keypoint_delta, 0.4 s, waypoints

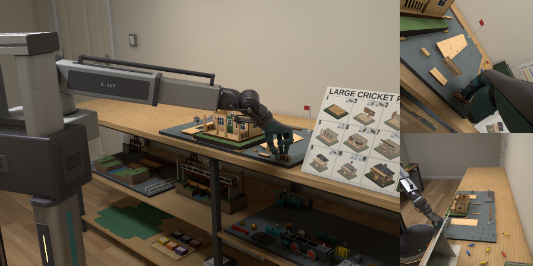R 253 509 1488, 18 97 -19, 75 0 67, 14, tips 15 33 122, 24 62 123, 7 62 123, -9 31 78, -18 32 70. Base. Camera 550, -1 27 96, 100 5 0

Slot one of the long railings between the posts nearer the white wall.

R500502500504501504497501497t500504500i500497499m500498500r500499499l500500500 B500500500
